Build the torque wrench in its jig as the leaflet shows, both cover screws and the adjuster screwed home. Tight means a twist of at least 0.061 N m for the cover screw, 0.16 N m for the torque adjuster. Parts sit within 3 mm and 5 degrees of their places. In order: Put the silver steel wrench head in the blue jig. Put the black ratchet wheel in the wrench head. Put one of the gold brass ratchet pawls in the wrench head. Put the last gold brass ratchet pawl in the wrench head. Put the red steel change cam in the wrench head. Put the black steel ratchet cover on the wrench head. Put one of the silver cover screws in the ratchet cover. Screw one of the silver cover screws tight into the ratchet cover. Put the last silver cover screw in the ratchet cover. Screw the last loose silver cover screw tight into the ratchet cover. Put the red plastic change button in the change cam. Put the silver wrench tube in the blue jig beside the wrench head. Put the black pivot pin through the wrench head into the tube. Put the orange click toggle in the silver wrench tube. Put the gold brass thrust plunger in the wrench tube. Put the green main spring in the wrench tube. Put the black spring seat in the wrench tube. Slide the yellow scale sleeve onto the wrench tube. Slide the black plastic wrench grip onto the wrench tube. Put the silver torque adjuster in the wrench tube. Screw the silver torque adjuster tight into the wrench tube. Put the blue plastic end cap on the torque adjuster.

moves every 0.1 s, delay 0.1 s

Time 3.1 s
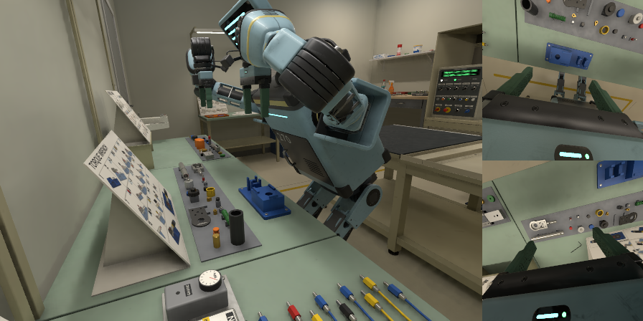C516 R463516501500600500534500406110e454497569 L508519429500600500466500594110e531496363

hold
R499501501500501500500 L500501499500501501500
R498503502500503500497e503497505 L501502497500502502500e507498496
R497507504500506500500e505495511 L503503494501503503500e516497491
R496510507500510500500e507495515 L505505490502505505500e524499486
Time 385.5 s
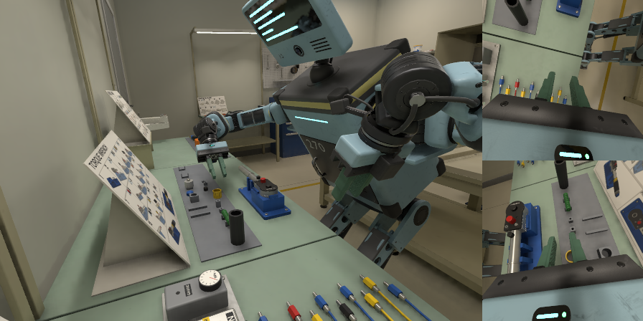C516 R477571444527565429406500465026e485541556 L545550357484589543594500535030e627518315

R503513469505501502500e483502469
R503513469e486504471
R503512469e489507472
R502511472e492507474
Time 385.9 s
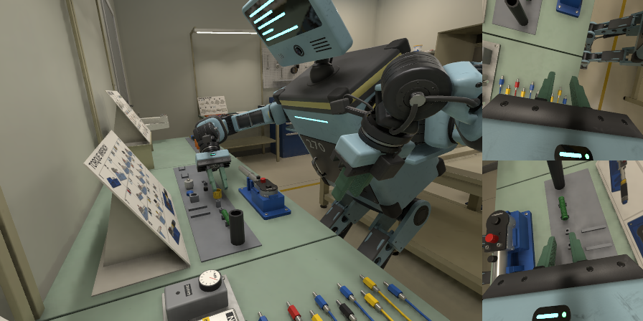C516 R478577429524571434406500466026e478542542 L545550357484589543594500535030e627518315

R501510477
R501508484
R502505490
R501502495
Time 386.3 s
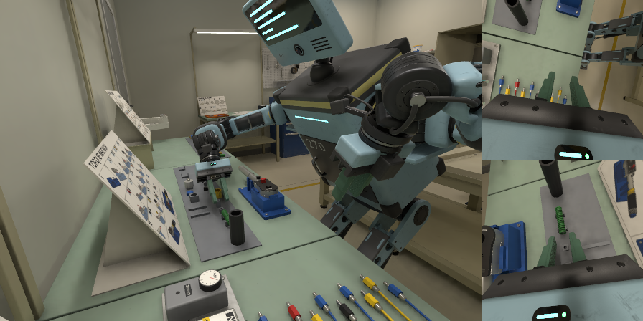C516 R479581419524571434406500466026e476545532 L545550357484589543594500535030e627518315

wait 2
R500500500
R501501499
R502503498
R502505497500499500503
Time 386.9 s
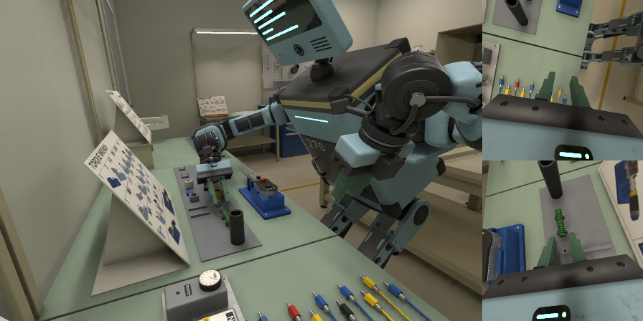C516 R480582418524571433406500466026e475546531 L545550357484589543594500535030e627518315

R501506496
R501506496500500500495
R502506496
R502507495
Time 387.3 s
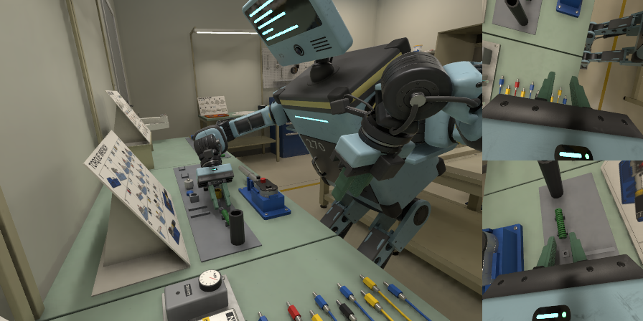C516 R481584416524571434406500466024e475547529 L545550357484589543594500535030e627518315

R502506495
R502505497
R501504498
hold
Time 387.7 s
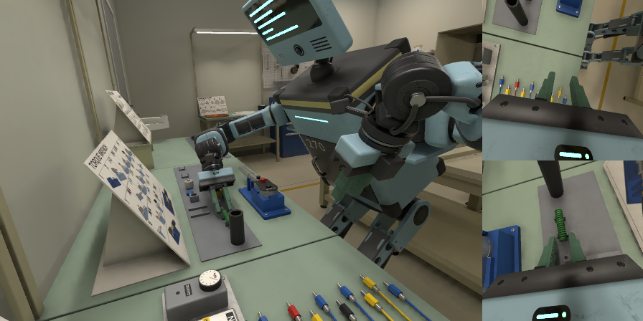C516 R482587414524571434406500466024e475549528 L545550357484589543594500535030e627518315

hold
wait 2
R500501499
hold
hold
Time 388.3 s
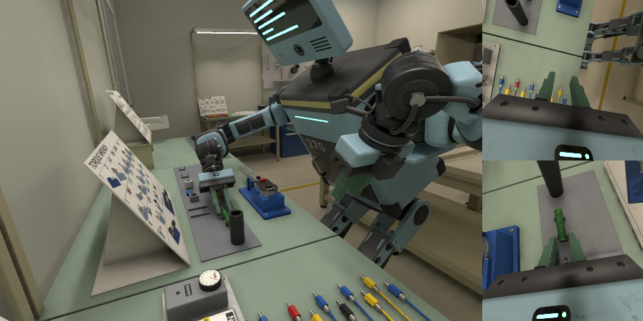C516 R482587414524571434406500466024e476549527 L545550357484589543594500535030e627518315

R499500500500500500476
hold
hold
hold
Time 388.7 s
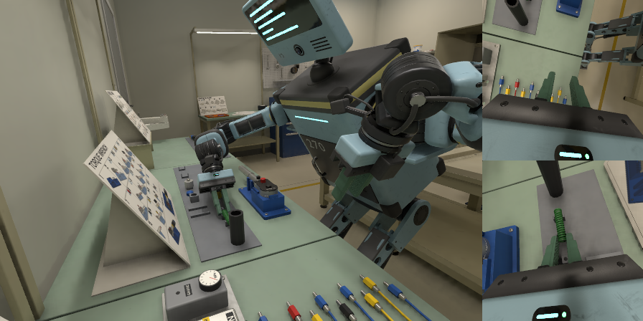C516 R482588414524571434406500466016e476549527 L545550357484589543594500535030e627518315

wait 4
R500499500
R500497500
R500494500
R500492501
R500491502
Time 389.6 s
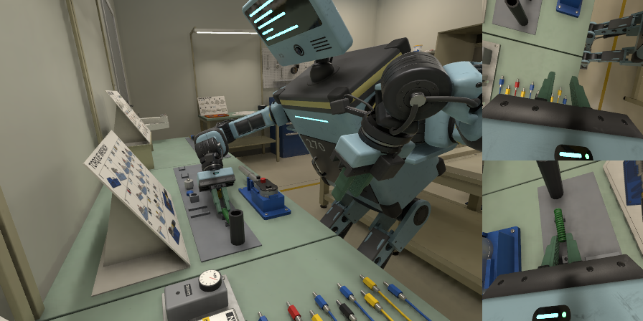C516 R482586414524571434406500466016e475548527 L545550357484589543594500535030e627518315

R500491501
R500493500
R500495500
hold
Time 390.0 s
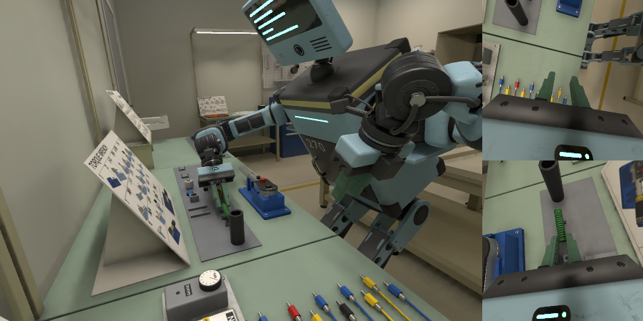C516 R481582414524571434406500466016e475547527 L545550357484589543594500535030e627518315

hold
hold
R500497502
R500493505
R500487510
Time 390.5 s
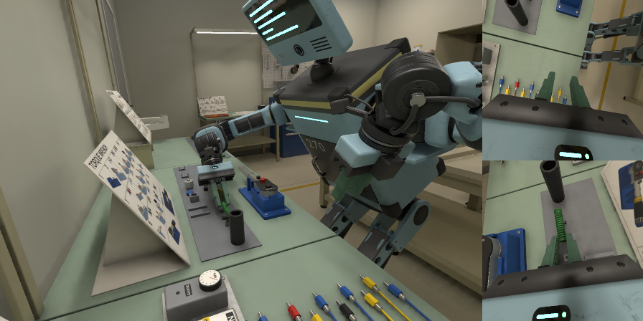C516 R481581415524571434406500466016e475546528 L545550357484589543594500535030e627518315

R500484515
R499484522
R498486528
R497491532e509490529
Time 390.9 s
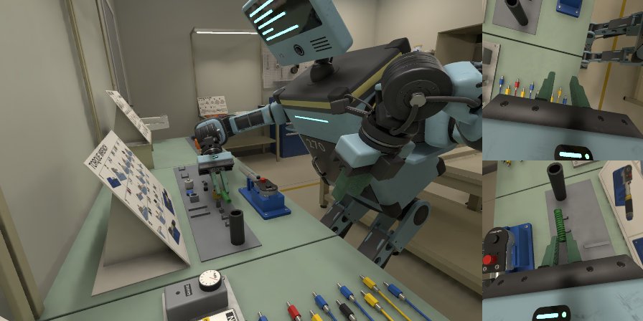C516 R481574423524571434406500466016e476543534 L545550357484589543594500535030e627518315

R496496533
R496499534
R496500535
R496499535
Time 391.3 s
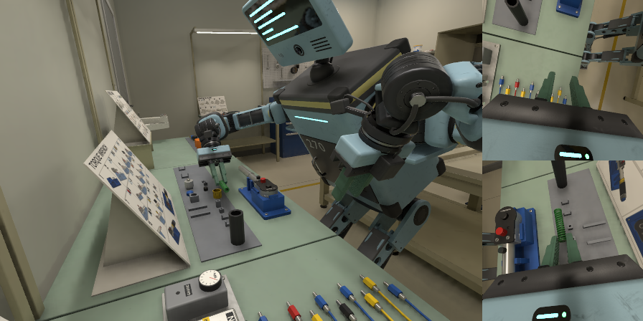C516 R478573438524571433406500466016e480540548 L545550357484589543594500535030e627518315

R496499534
R496499534
R496499535
R497499535
